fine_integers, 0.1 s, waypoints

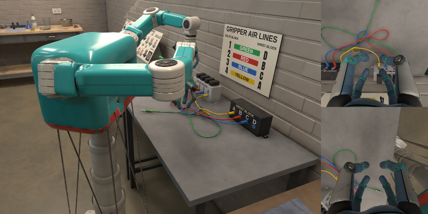R 357 40 200, -2 3 -100, -98 18 3, 37, tips 0 -25 124, 25 0 123, 0 25 123, -25 0 123. L 331 418 249, -1 0 -100, -99 15 1, 36, tips 0 25 123, 25 0 123, 0 -25 123, -25 0 123. Base. Camera 477 -835 614, -21 87 -44, 97 24 0
35715,3990,19970,-20067,24099,596,3666,0,-2518,12354,2509,0,12340,0,2487,12322,-2522,0,12335,33070,41806,24942,20422,-23763,-61,3593,0,2470,12304,2494,0,12315,0,-2464,12295,-2480,0,12295,0,0,0

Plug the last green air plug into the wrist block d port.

35715,3990,19970,-20053,24107,599,3665,0,-2512,12370,2555,0,12329,0,2479,12327,-2548,0,12372,33070,41806,24942,20455,-23826,-59,3617,0,2471,12377,2553,0,12298,0,-2452,12299,-2480,0,12266,-92,-247,454
